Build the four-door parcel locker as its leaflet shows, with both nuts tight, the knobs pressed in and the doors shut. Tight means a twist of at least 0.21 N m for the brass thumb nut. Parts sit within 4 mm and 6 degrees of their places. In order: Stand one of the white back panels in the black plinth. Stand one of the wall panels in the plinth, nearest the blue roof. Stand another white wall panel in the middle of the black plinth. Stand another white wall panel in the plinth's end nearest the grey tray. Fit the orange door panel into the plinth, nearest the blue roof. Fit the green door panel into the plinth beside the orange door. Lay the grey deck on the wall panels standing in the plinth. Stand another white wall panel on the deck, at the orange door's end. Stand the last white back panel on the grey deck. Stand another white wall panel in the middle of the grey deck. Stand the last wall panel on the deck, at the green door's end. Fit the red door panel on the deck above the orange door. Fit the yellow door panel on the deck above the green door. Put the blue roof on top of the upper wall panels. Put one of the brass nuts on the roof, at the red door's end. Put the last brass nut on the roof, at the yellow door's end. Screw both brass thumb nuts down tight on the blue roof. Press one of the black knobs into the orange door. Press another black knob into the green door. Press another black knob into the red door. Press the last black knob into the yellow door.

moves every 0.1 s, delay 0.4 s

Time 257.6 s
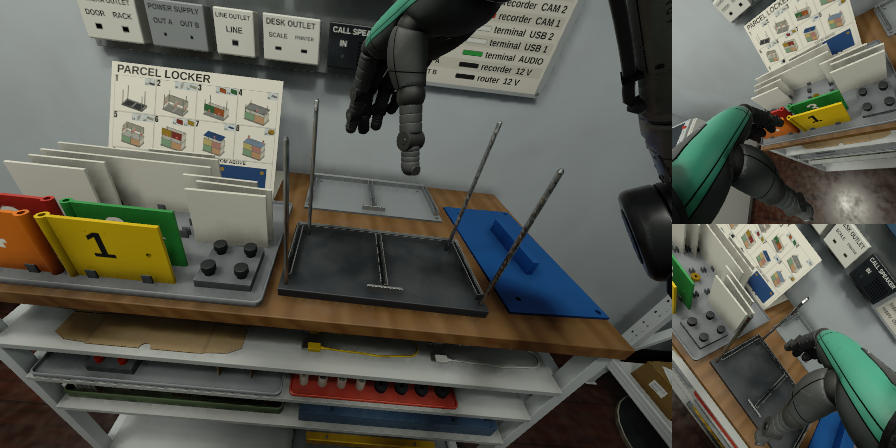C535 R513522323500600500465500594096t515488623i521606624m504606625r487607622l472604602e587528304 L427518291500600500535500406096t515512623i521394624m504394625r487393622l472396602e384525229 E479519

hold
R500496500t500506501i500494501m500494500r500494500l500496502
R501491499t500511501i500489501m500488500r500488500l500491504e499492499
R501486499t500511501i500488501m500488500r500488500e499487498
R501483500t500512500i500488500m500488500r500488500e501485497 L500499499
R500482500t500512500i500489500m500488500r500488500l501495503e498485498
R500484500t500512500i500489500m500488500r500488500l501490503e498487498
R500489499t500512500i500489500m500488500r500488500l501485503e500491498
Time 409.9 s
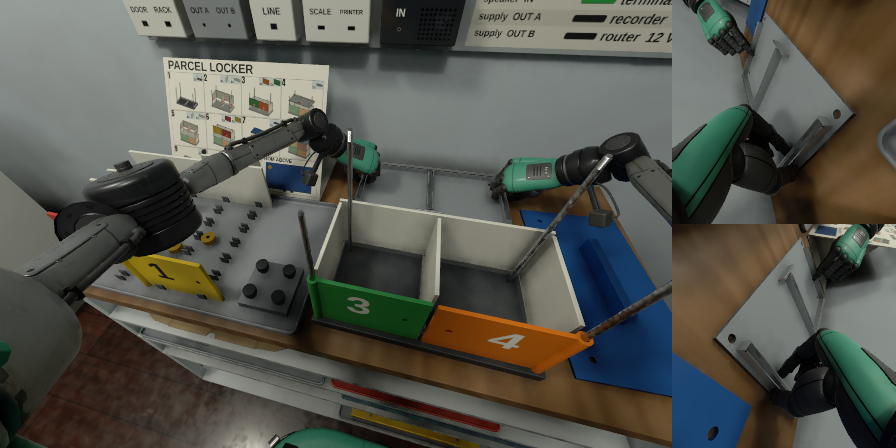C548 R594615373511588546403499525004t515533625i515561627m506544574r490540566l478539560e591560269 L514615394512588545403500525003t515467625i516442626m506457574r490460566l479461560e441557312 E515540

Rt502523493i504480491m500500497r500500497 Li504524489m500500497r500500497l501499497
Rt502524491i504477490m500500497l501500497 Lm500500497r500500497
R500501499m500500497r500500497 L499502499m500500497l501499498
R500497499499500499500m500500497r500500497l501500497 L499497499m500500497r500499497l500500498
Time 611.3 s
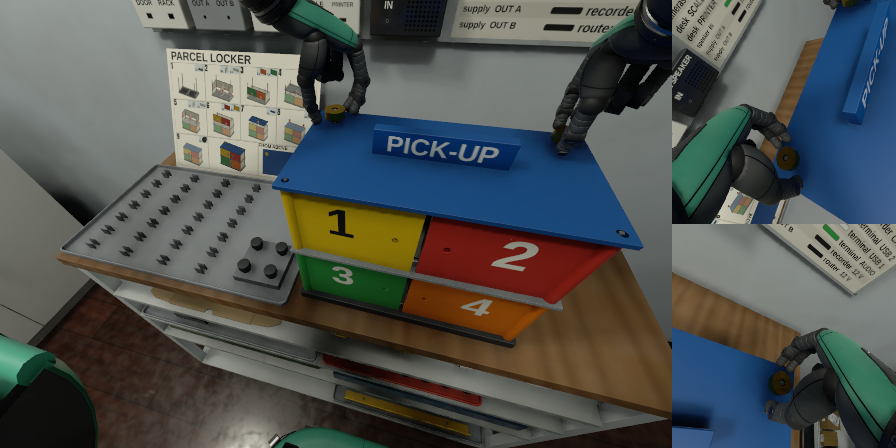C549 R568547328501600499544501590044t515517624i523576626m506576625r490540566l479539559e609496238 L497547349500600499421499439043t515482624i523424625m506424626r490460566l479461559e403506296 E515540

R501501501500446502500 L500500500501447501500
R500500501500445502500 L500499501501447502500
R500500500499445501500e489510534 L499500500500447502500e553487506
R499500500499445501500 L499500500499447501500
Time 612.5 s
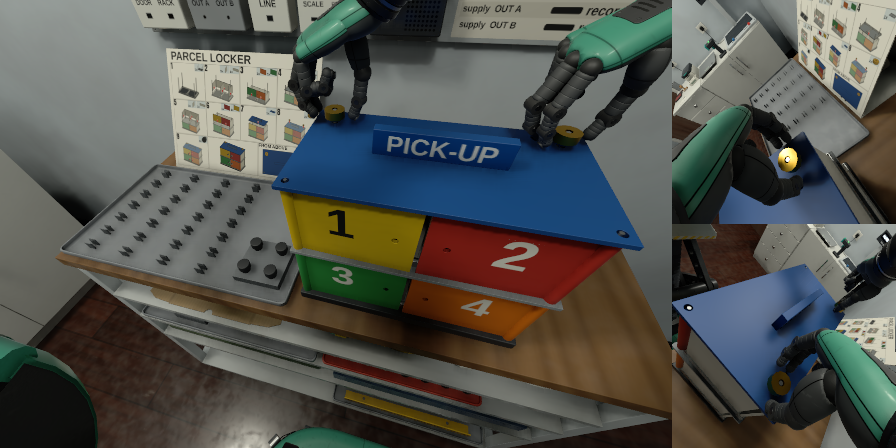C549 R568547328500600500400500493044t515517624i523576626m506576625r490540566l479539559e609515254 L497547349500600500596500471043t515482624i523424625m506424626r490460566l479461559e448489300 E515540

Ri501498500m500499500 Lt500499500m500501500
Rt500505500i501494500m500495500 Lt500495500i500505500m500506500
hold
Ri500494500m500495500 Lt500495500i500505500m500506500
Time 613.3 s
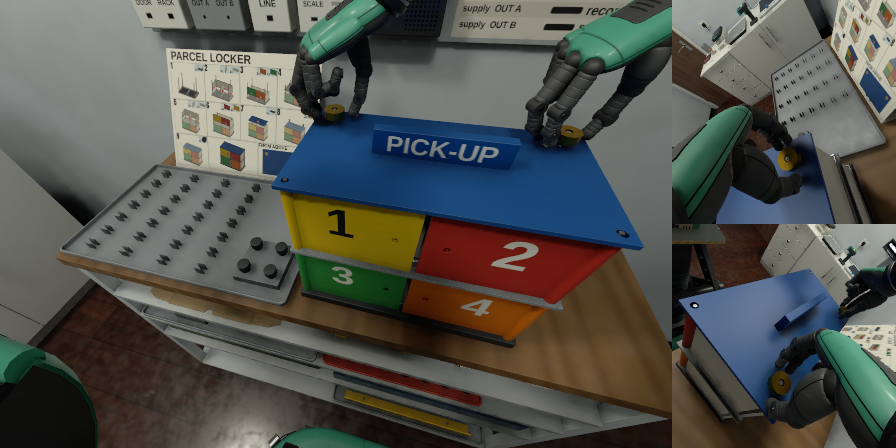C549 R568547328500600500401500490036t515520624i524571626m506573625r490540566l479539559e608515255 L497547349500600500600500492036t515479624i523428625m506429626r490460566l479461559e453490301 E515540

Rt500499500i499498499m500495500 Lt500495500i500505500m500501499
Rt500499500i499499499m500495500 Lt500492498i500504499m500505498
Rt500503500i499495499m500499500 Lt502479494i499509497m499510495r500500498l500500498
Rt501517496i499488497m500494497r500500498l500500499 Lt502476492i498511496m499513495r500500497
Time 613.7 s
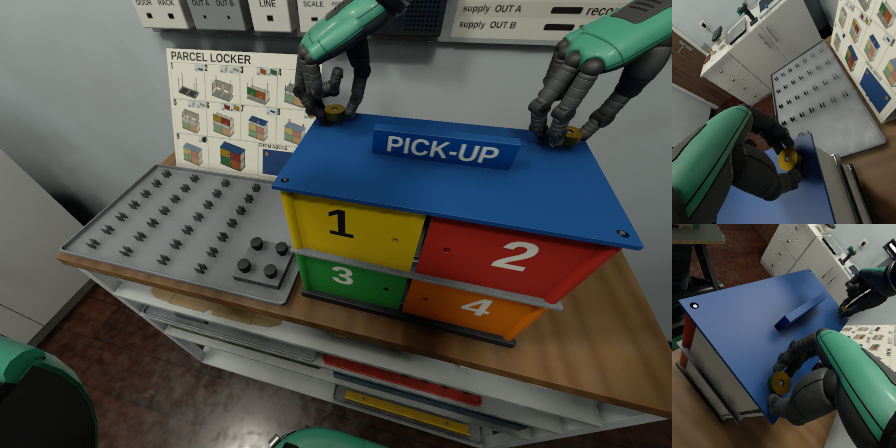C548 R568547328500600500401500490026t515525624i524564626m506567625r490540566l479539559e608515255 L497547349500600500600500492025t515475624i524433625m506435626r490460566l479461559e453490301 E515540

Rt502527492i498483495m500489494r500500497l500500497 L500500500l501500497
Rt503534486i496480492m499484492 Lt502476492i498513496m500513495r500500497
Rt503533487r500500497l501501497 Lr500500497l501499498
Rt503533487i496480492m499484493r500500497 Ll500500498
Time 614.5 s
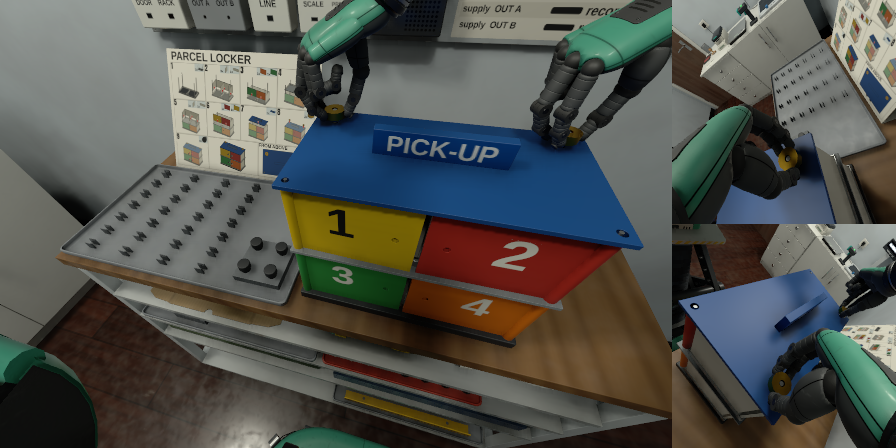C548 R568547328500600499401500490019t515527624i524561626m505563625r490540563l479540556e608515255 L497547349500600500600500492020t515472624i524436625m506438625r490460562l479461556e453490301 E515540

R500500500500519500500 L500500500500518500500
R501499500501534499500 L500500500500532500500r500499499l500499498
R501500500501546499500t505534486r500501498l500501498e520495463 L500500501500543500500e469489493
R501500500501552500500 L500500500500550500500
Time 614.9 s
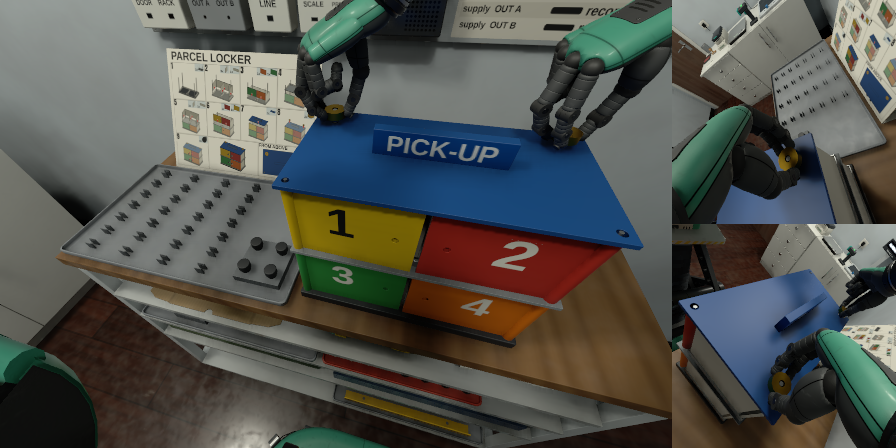C548 R568547328500600500400500490019t515527624i526560626m505563625r490540559l479540554e608515255 L497547349500600500600500492020t515472624i524436625m506438625r490460559l479460553e453490301 E515540

R501500500501555500500 L500500500500552500500t503472490i498514496m500513495r500499499
R501500500500555500500t506533487m500483492r500502499e508487469 L500500500500552500500t503469488i497516495m500515494e452503493
R501499500500555500500 L501500500499552499500t503466486i497517494m499516493r499499499
R501499499501555500500 L501500500499552499500e450515493
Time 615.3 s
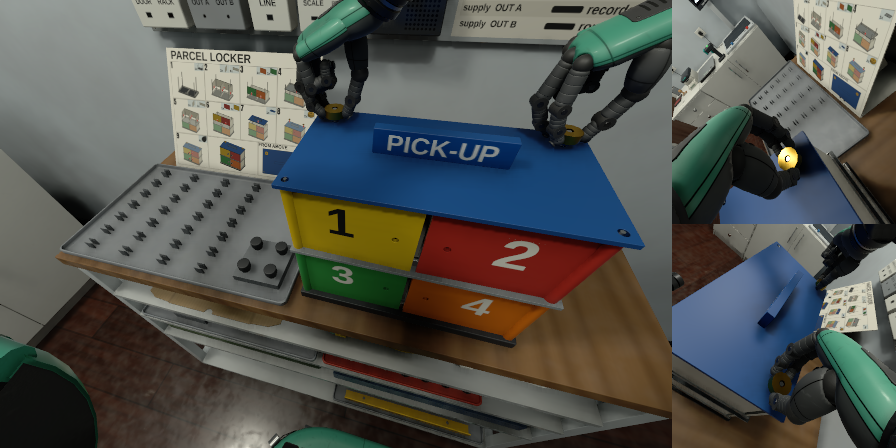C549 R568547328501600500405501531019t514527624i526559626m505563625r490541557l479541552e614513245 L497547349500600500589500454020t515472624i524436625m506438625r490459557l478459551e445487299 E515540

R500499499501555500500 L501501499500553500500i497518493
R500499499500556500500e483470507 L500501499500553500500
R500499499500556499500t507533487i494480491 L500501499500552499500
R500499498500556499500e470466523 L500501499499552499500e471528498
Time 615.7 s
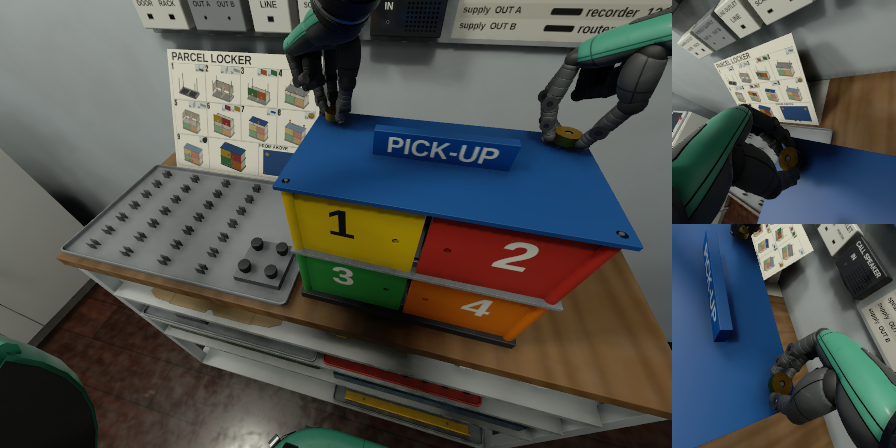C548 R568547329501600499453501588018t514527624i526559626m506563625r490543556l478541551e618509233 L497547349500600500535500406020t515472624i524436626m506438626r490458556l478459551e426488297 E515540

R500499498500555499500 L500501499499552500500
R500499498500555499500 L500500499499553500500
R500499498499556499500e458479535 L500500499499553499500
R499499498499556499500 L500500499499553499500
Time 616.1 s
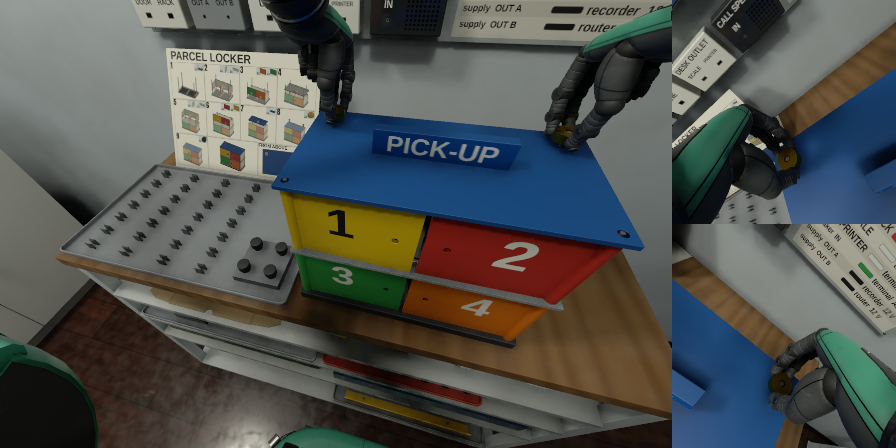C549 R568547328499600500528501596019t514527624i526559626m506563625r490543556l478541551e612498235 L497547349499600500463499407019t515472624i524436625m504439625r489457556l478459551e408498295 E515540

R499499498499555499500 L500500499500553499500e518516519
R499499498500549499500 L500500499500553500500
R498500498500540499500 L500500499500553500500e534508521
R498500498499526500500 L500500499500547500500
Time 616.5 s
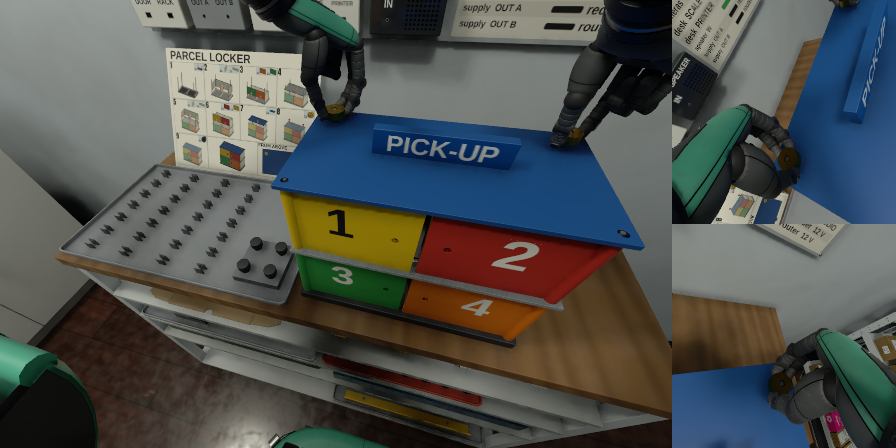C549 R569547328499600500587500550019t516527624i525560626m506563625r490543556l478541551e598488247 L497547349499600499410499456019t515472624i524436625m504439625r489457556l478459551e404508297 E515540

R498499499499512500500 L500500499500538500500
L500500499500524500500
L500500499500511500500
Ri495478491m500484493 L499500499500503501500
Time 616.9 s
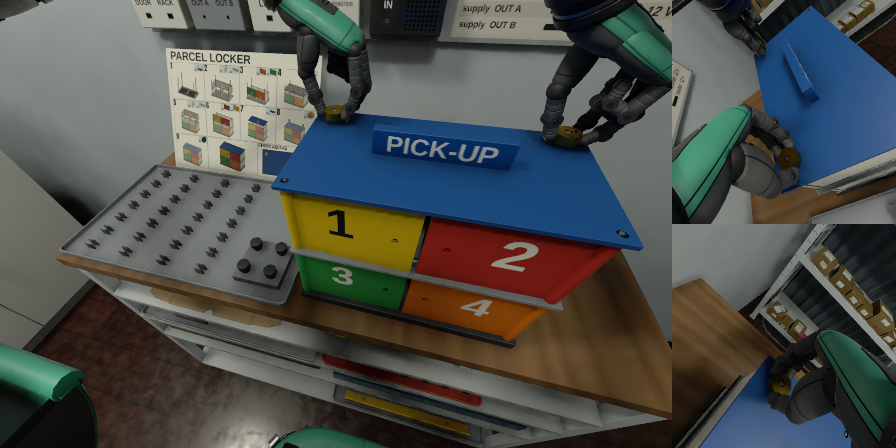C549 R569547328501600501599500484019t516527624i525560626m506563625r490543556l478541551e585488259 L497547349499600500404499528019t515471624i524436625m504439625r489457556l478459551e414514306 E515540

hold
R499499499500500500500 Lt502467486m501514493
Rt505534486i489480490
hold
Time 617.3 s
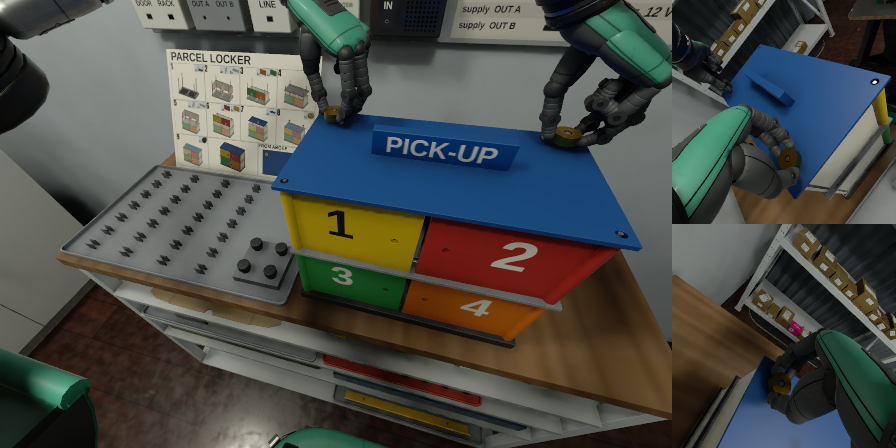C548 R569547328501600500596499474019t516527624i525560626m506563625r490543556l478541551e583489261 L497547349501600500421501562019t516472624i524436625m504439625r489457556l478459551e423516310 E515540

hold
Rt507534486i489480490
R499499499
hold
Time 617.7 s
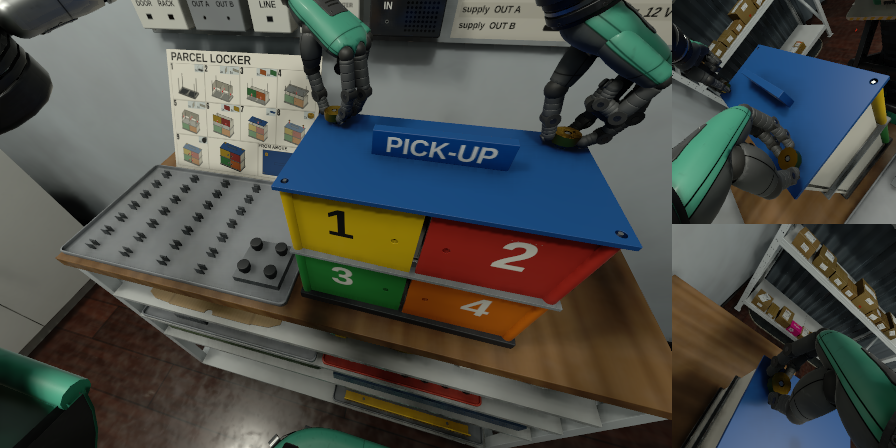C548 R569547328501600500596499473017t515527624i531556625m507563626r490543556l478541551e583489261 L498547349500600500421500562019t515472624i524436625m505439625r489457556l478459551e423516310 E515540

Rt507534486i496478490m499485493
Rt504534486i497479490
Ri500479491m500487494
Rt497532487i504479492 Lt501467486i497519493
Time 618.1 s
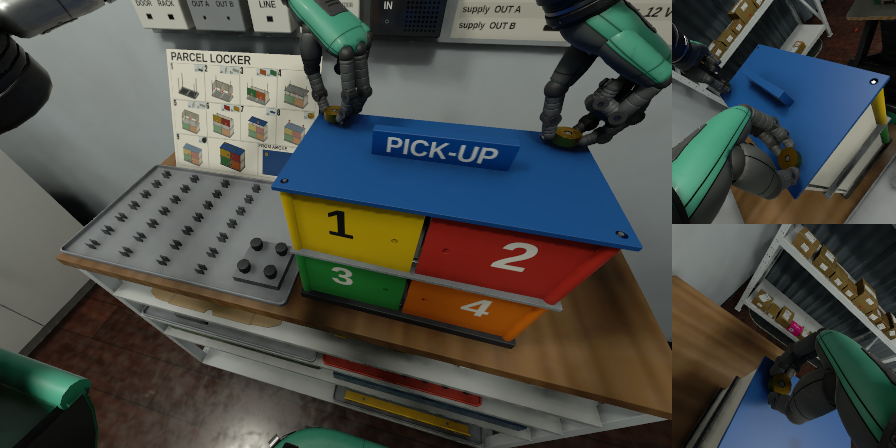C548 R569547328501600500596499473018t516527624i524559626m507562625r490543556l478541551e583489261 L497547349499600500421500562019t515472624i524436625m505439625r489457556l478459551e423516310 E515540

hold
Rt497530489i497478491m499489495 Lt501469487i497518493
Rt497515496i498489497m499494498 Lt501484495i499509497m501507497
Rt501500500i499500500m500499500 Lt501500500i500499500m500501500
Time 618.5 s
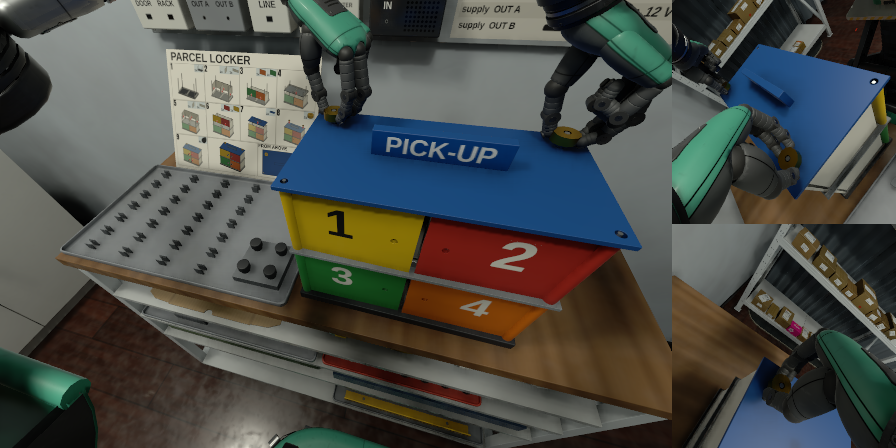C548 R569547328501600500596499473017t524528624i518561626m506560625r490543556l478541551e583489261 L497547349499600500421500562019t515472624i524436625m505439625r489457556l478459551e423516310 E515540

Rt502499500i501501500m500500499 Lt501501500m500499500
Rt502499499i500501499m500501499 Lt501501500i500498500m499499500
R499500500t501499499i500501499m500501499 Lt501501500i500498500m500498500
Rt500497500i499502500m500502500 Lt501502500i500497500m500497500
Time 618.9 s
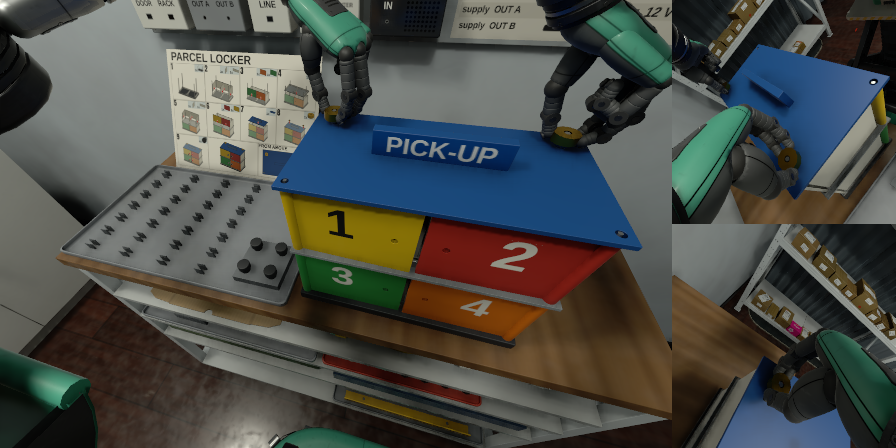C548 R569547328501600500596499473019t522528624i522561626m507562625r490543556l478541551e583489261 L497547349499600500421500562020t513472624i524436625m505438625r489457556l478459551e423516310 E515540

Rt496493500i500510499m500509500r500499502l501498502 Lt501508500i500492500m501489499r500502503l501502502
Rt494491501i500516499m499514500r500498506l500498505 Lt501509500i500490500m501486499r500502506l501502505
Rt494494500i501511499m499511500r500498505 Lt500506500i500493500m501491500r501502506l500501504
Rt495497500i501504500m500504500 Lr500500503l500499504
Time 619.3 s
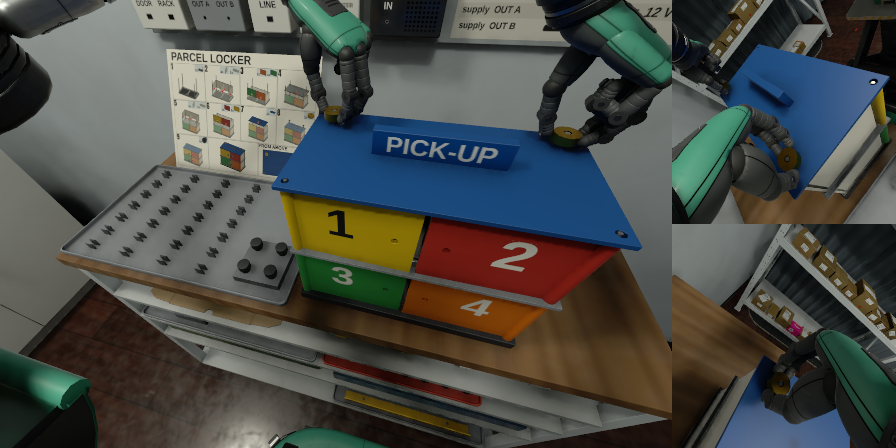C548 R569547328501600500596499474023t524526624i523564626m507564625r490543556l478541551e583489261 L497547349499600500421500562025t514474624i524433625m504436626r489457556l478459551e423516310 E515540

Ri501498500r500498503l501500502 Lr500500502l500500504
Rt498500500m500499500r500498503 Lr500500502l501501504
R499500500500492500500i500499500r500499503l501500502 L500499500500493500500r500500502
R499500500500481500500l500500502 L500500500500482500500r500500502
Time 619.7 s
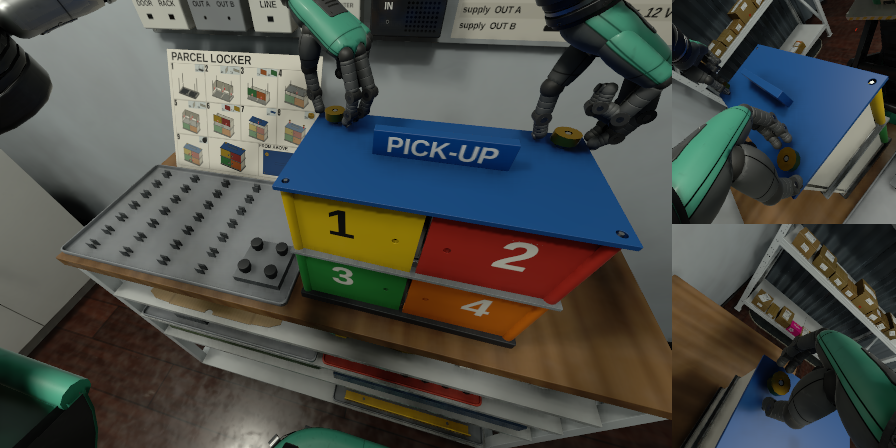C548 R569547328501600500596499474044t519518625i523578625m506577625r490541560l478539555e584489261 L497547349499600500421500562044t515482624i524424625m506423625r490460561l478461555e424516310 E515540

R499499499500467500500r500501501 L499500500500468500500r500500502
R499498499500455500500r500501501l500500502e527496473 L499499499501457500500e463494481
R499499499500448500500r500501501 L499498499501450500500
R500499498500446500500 L500499498501448500500
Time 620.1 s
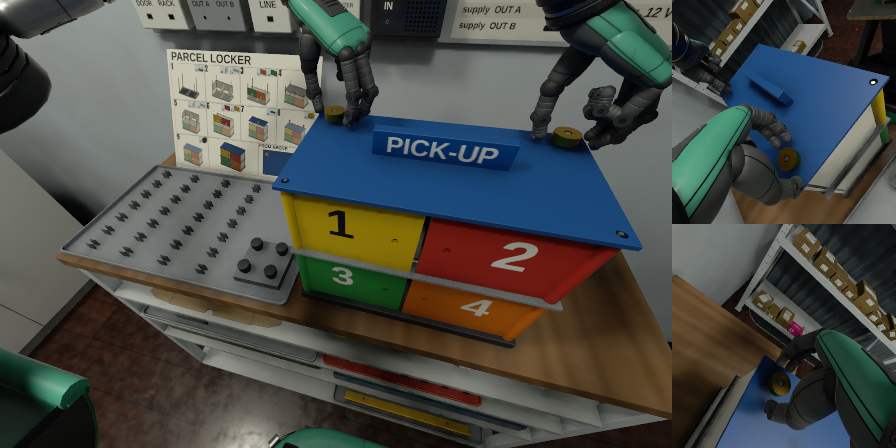C548 R569548328501600500597499477044t515517624i524576625m506576625r491539564l479539557e584489260 L497547349499600500420500559044t515483624i524424625m506423626r490460564l479461559e423516310 E515540

R501500499500445501500e540515464 L501499499501447499500e476485478
R501500500500445501500 L502499500501447499500
R500500500500445501500 L501499500501447499500
R500500500500446501500e531530473 L500500500501448500500e505475491
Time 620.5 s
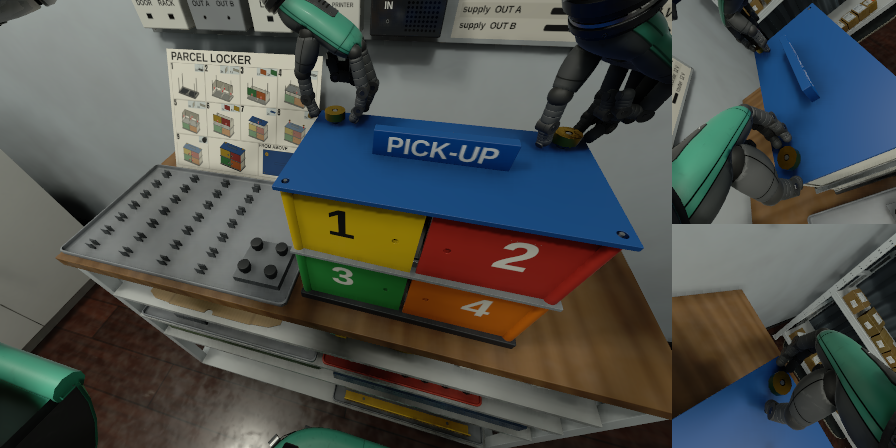C548 R568547328501600500594499534044t515517624i524576625m506576625r491540565l479539559e594488251 L497547349498600500400499509044t515483624i524424625m506423626r490460566l479461559e410514304 E515540

R501500500500446501500 L500499500500448500500
R501500500500445501500 L500499500500447501500
R501500501500445501500e513525496 L500499501501447501500e535470503
R501500501500445501500 L500499501501447502500
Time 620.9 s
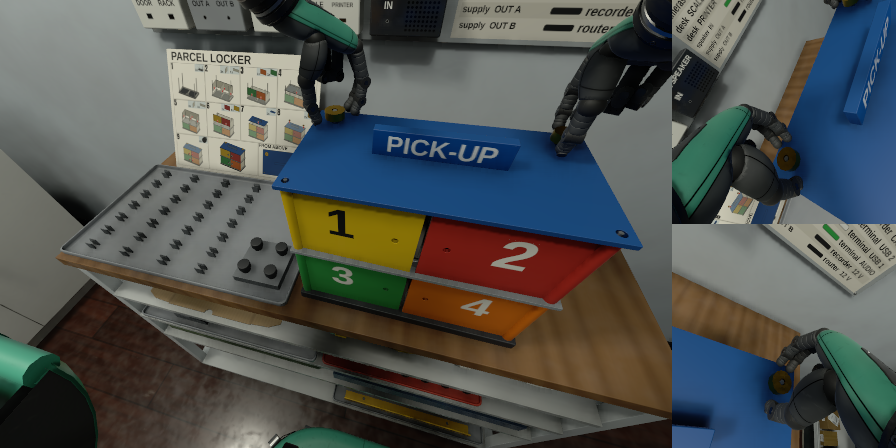C548 R568547328501600499544500590044t515517624i524576625m506576625r491540566l479539560e609496238 L497547349500600499421499439044t515483624i524424625m506423626r490460566l479461559e403507297 E515540

R501500501500446502500 L500499501501447501500e548474505
R500500501499445502500 L500499500500447501500
R499500501499445501500e489509534 L500499500500447501500e553486506
R499500500499445501500 L500499500500447502500
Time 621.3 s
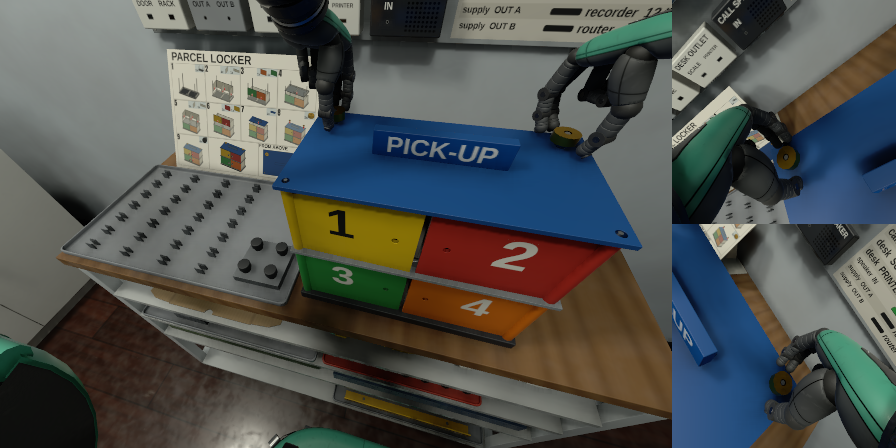C548 R568547328502600499469501595044t515517624i524576625m506576625r491540566l479539560e617507233 L497548349501600499482499402044t515483624i524424625m506423626r490460566l479461559e412496296 E515540

R499500500499451501500 L500500500500447502500
R499500500499460501500e480503533 L500500499499447501500e546505508
R499500500499474501500 L500500499499453501500
L500499499500462501500
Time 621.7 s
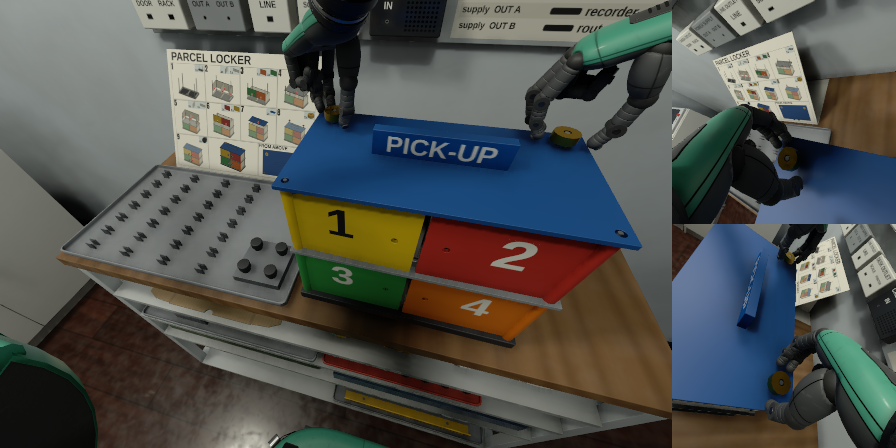C548 R568547328502600500412501547044t515517624i524576625m506576625r491540566l479539560e615513242 L497547349501600500553499415044t515483624i524424625m506423626r490460566l479461559e430488298 E515540

L500500498500476501500
R500499499 L500499499500489500500
R500499499500500500500 L500500499
hold
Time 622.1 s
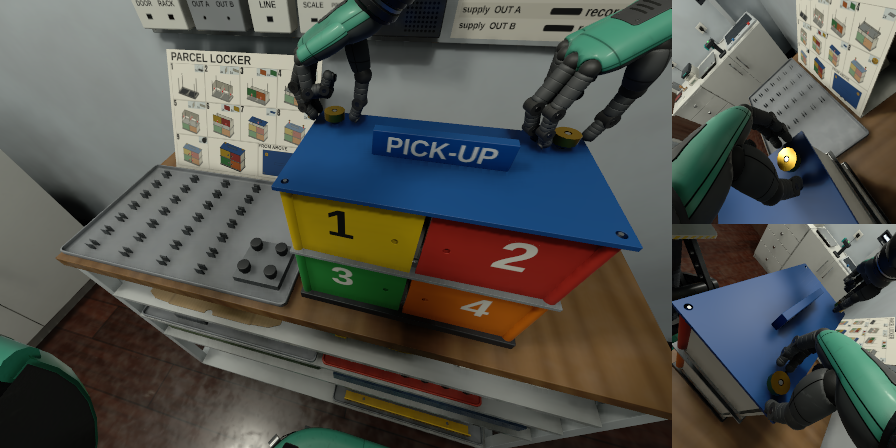C548 R568548328500600500400500492044t515517624i524576625m506576625r491540566l479539560e609514254 L497547349500600500596500471044t515483624i524424625m506423626r490460566l479461559e448489301 E515540

hold
hold
Rt500503500i500497500m500497500 Lt500496500i500504500m501504500
Rt500505500i500495500m500495500 Lt500495500i500505500m501505500
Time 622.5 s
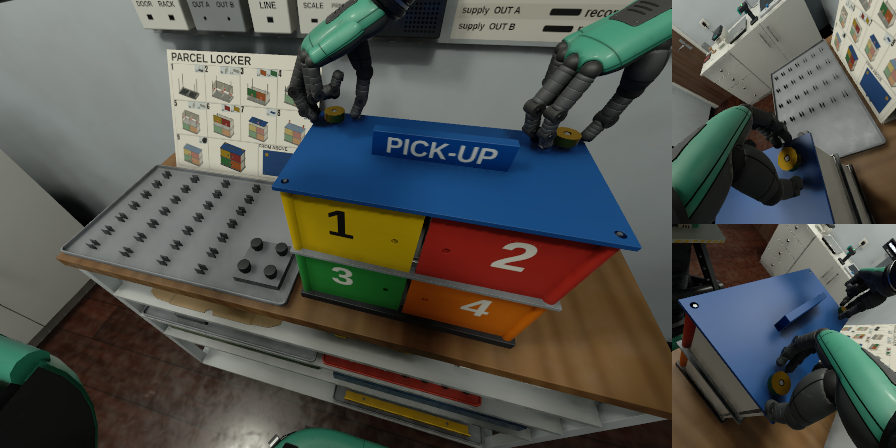C548 R568548328500600500400500490044t515517624i524576625m506576625r491540566l479539560e608515255 L497547349500600500600500493044t515483624i524424625m506423626r490460566l479461559e452492302 E515540

Rm500495500 Lt500495500i500505500m500505500
Rt500504500i500495500m500495500 Lt500495500i500505500m500506500
Rt500504500i500495500m500495500 Lt500496500i500505500m500506500
Ri500495500m500495500 Lt500496500i500505500m500506500
Rt499504500i500495500m500495500 Lt500496500i500506500m500506500
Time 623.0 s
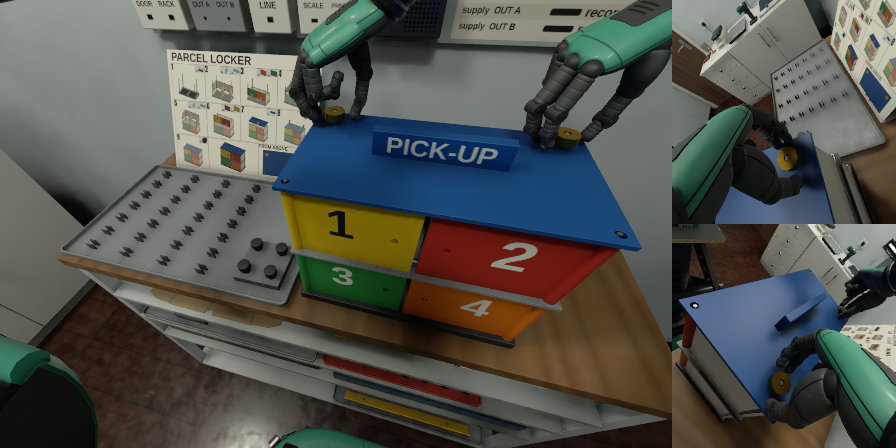C548 R568548328500600500400500490039t515519624i524574625m506574625r491540566l479539560e608515255 L497548349500600500600500492038t515480624i524427625m507426626r490460566l479461559e452492302 E515540

Rt499504500i500495500m500495500 Lt500495500i500506500m500506500
Rt500504500i500495500m500498500 Lt500499499i500501499m500502499
Rt501507499i500497499m500497499 Lt501486496i499506498m499507497r500500499l500500499
Rt502520494i499492497m500491496r499500498l500500498 Lt503473491i498512496m499512494r500500497l500500497
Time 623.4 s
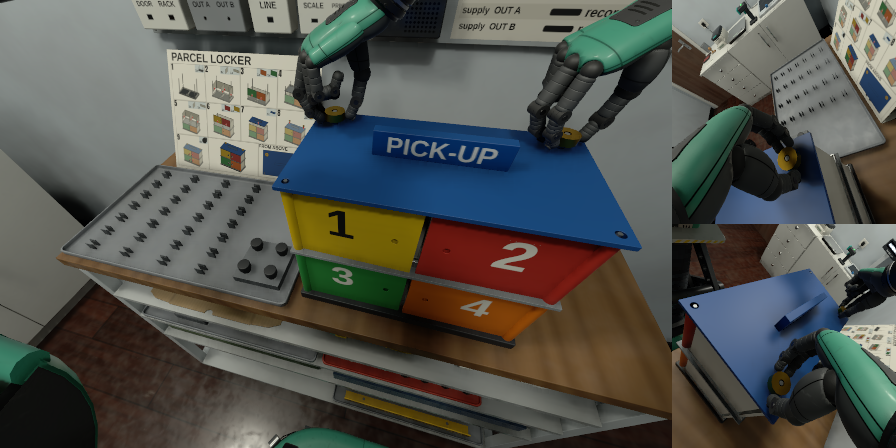C548 R568548328500600500400500490028t516524624i524567625m506567625r491540566l479539560e608515255 L497548349500600500600500492027t515475625i524433626m506433626r490460566l479461559e452492302 E515540

Rt503529489i498487495m499486494r500500497 Lt504466486i497516494m499516492l501500497
Rt502523492i498489496m499489495l501500497 Lt503468487r500500497
Rt502523492i498488496m499487495r500500497 Lt503468487i497517494m500517492r500500497l501499497
Rt502523492m500487495r500500497l501501498 Lm500517493
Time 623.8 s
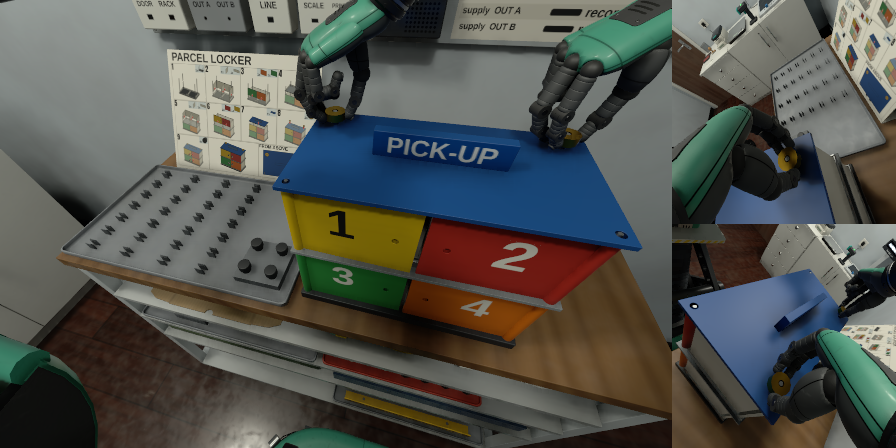C548 R568547328500600500400500490023t515526625i524564625m506565626r490540566l479539560e608515255 L497548349500600500600500492022t515473624i524435625m506436626r490460565l479461559e452492302 E515540

Rt502524492i498487496l500500498 Lr500500497l500500498
R499499500500503500500t502525491m500487495r500500497l500500498 L500499500500503500500r500499497l500500498
R500499500500513500500t502526491l500500498 L500499500500512500500
R500499500500525500500t502527490i497487496m500487494r500501497l500501498 L500499500500524500500e485491494
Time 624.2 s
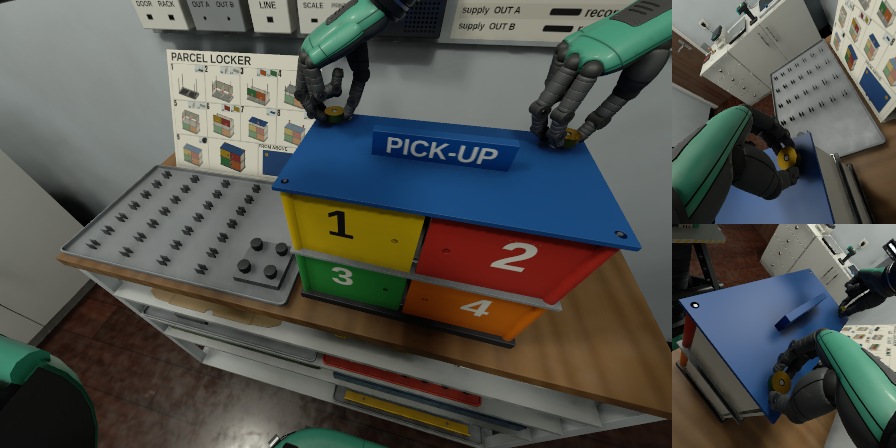C548 R568548328500600500400500490020t515528624i524563625m505564625r490540562l479539556e608515255 L497548349500600500600500492020t515471624i524436625m506436625r490460561l479461555e452492302 E515540

R500499499500539499500t503527490m500487494l500501498e518494468 L500499500500538500500r500499498l500499499
R500499499500549499500t503528489i497486495m500486494l500501498 L499499500500548500500
R500499499501554500500t504530489i497485495m500485494r499501499 L499499500500552500500
R499499500501555500500t504532487i497483494m500484493l500501499e511489464 L500499500500552500500r499499499l500499499e454500493
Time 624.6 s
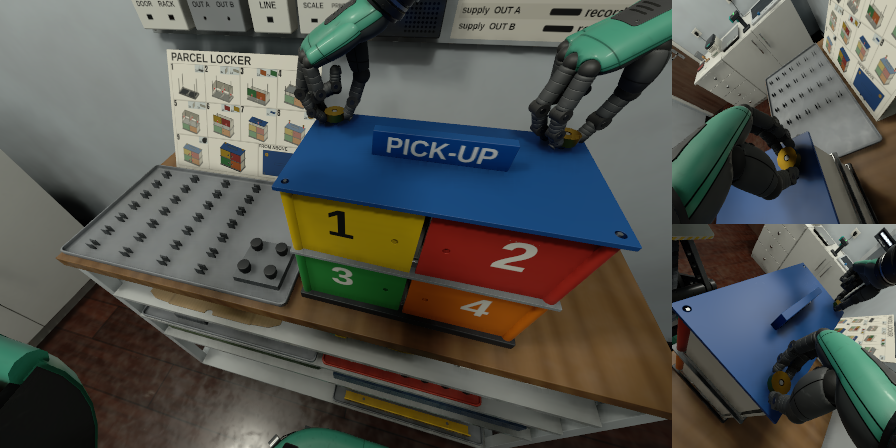C548 R568548328500600500400500502020t515528624i525563625m505563625r490540559l479540554e609515254 L497548349500600500598500482020t515471624i524436625m506436625r490459558l479460553e451491302 E515540

R499500500501555500500r499501499 L500499500500552500500
R499500499501555500500r500501499 L500499500500552499500
R499500500500555500500t505532487e493477492 L500499500499552499500e451518493
R499500500500555499500 L500499500499552500500
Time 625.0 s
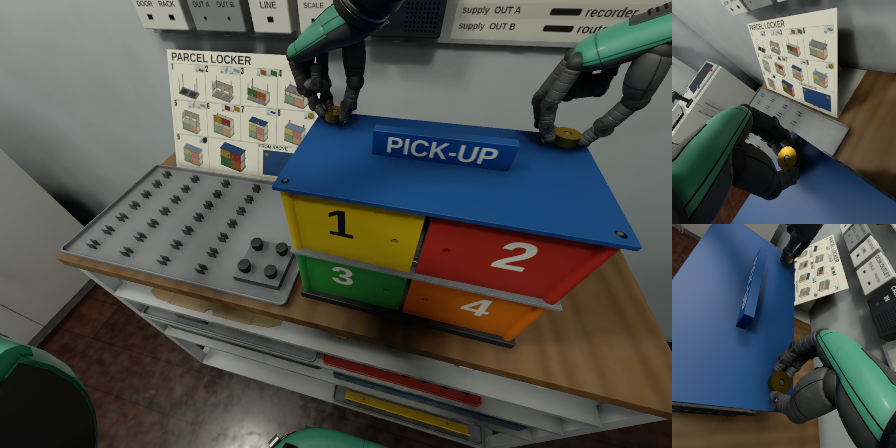C548 R568548328500600499423501564020t515529624i524563625m506564625r490541557l478541552e616513240 L497548349500600500566500425020t515471624i524436625m506437625r490458557l478459552e438488299 E515540

R499500500500555499500t508532486m499483492r500501500 L500499500500553500500
R499500500500555499500e473468521 L500499499500553499500e466528496
R500500500500555499500 L500500499500553499500
R500500500500556499500e461470532 L500500499500552499500
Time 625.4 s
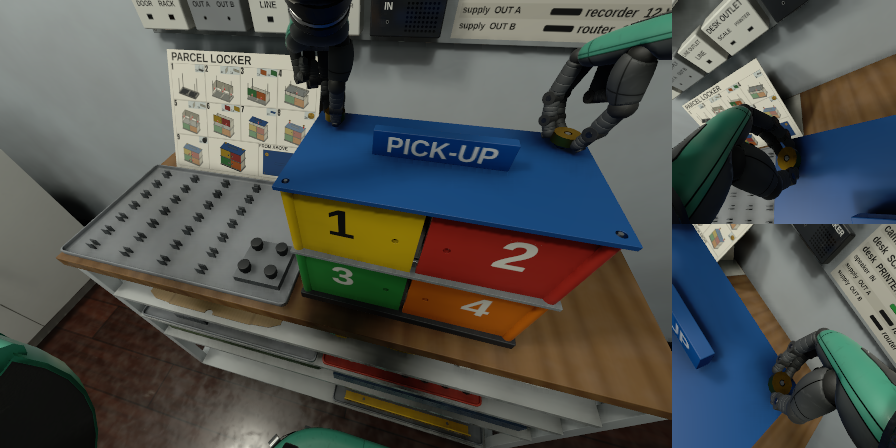C548 R568548328499600499490500599019t512528624i525562625m506564625r490542556l478542551e617506232 L497547349499600499499499400020t515471624i524436625m506437625r490458556l478459551e418492297 E515540

R499499500499556499500 L500500499500552499500
R499499500499555499500 L500500499499553500500
R500500500499555499500e459491537 L500500499499553500500e515516517
R500499500499553499500 L500500499500553500500
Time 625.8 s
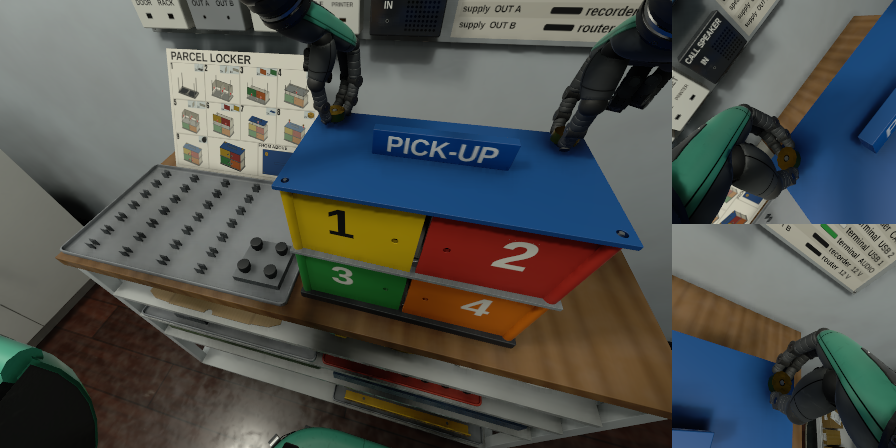C548 R569547328499600500561500579019t514529624i525562625m506564625r490543556l478542551e607494238 L497547349499600500432499427020t514471624i524436625m506436625r490458556l478459551e405503295 E515540

R499499500499545499500 L500499499500553499500
R499500500499533499500 L500499499500551500500e537506521
R499500499499518500500t507532487i496483493 L500499499500543500500
R499499499500507500500 L500500499500532500500
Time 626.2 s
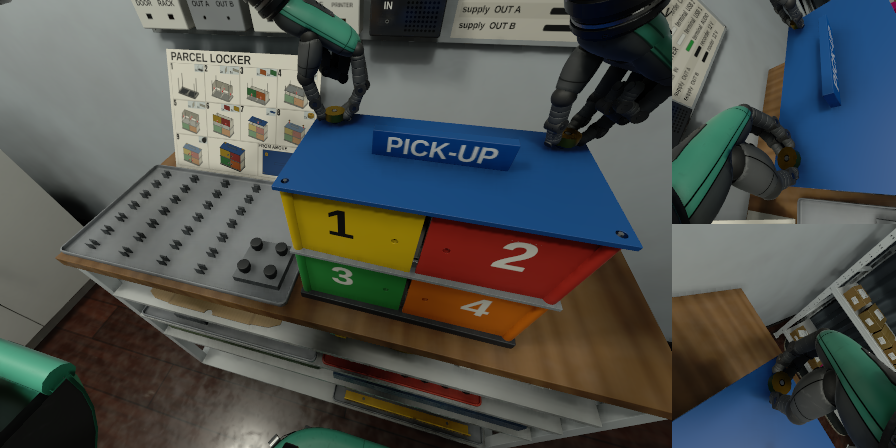C548 R569548328500600501599500514019t514529624i525562625m506563625r490543556l478542551e592487252 L497548349499600499400499491020t514471624i524436625m506436625r490458556l478459551e406512300 E515540

L500500499500518500500
hold
hold
Rt506530488m500485493 Lt504469488m500515493r500499500
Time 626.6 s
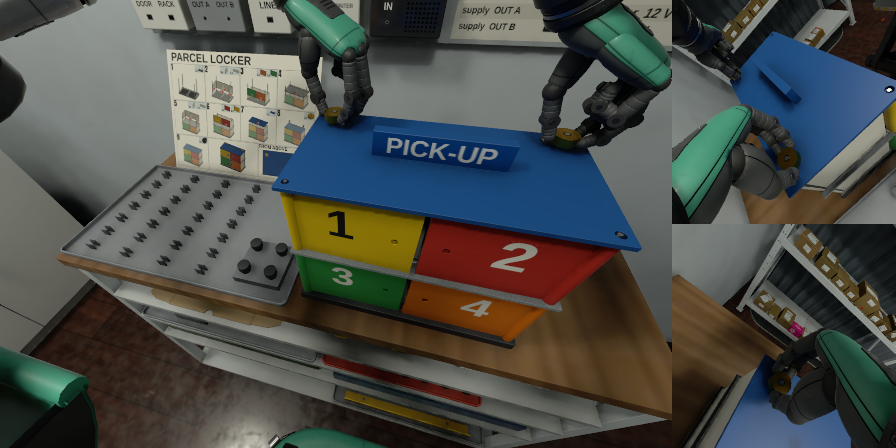C548 R568548328500600500597500474019t515529624i525563625m506563625r490543556l478542551e583488261 L497548349500600500416500554020t514471624i524436625m506437625r490458556l478459551e419515308 E515540

Rt503515495i498492497m500492497 Lt502485496i498508498m500508497
Rt499500500i500500501m500499500 Lt500501500i500499500m500501500r500501500
Rt500499500i500501500m500501500 Lm500499500r500501500
Rt500499500i500501500m500501500 Lt500501500i500498500m500498500
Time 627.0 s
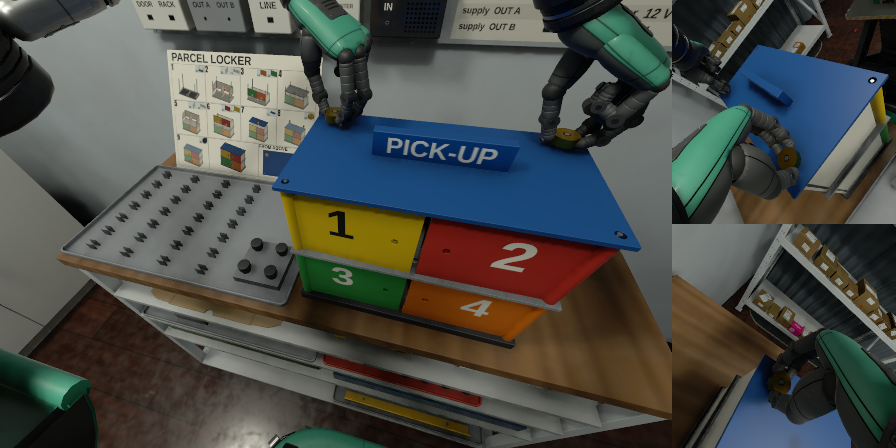C548 R568548328501600500597500474019t515529624i525563625m506563625r490543556l478542551e583489261 L498548349500600500422500562020t514471624i524437625m506437625r490457556l478459551e423516310 E515540

Rt500499499i500502499m500502499 Lt500501500i500498500m500498500
Rt500497500i500503500m500503500 Lt500502500i500497500m500497500
R500500500t500492501i500509500m500509500r500500503l500500502 Lt501508499i500491500m500490499r500501502l501502502
Rt500491501i498512500m501512500r500500504l500499503 Lt501508500i500491500m500488499r500501506l501502506
Ri498508500m501508500r500499504 Li499493500m501492500
